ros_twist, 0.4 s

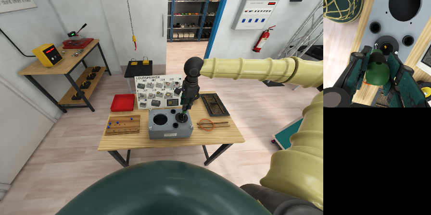R 553 -188 315, -1 -1 -100, 100 5 -1, 31. Base. Head -5 48. Camera 128 -8 777, 67 -6 -74, -9 -100 0

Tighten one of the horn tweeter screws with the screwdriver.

twist: {linear: {x: 0.006, y: -0.004, z: 0.000}, angular: {x: -0.01, y: 0.00, z: -1.91}}
gripper: {position: 0.000}
cmd_vel: {linear: {x: 0.000, y: 0.000}, angular: {z: 0.000}}
head: {pan: 0.00, tilt: 0.00}
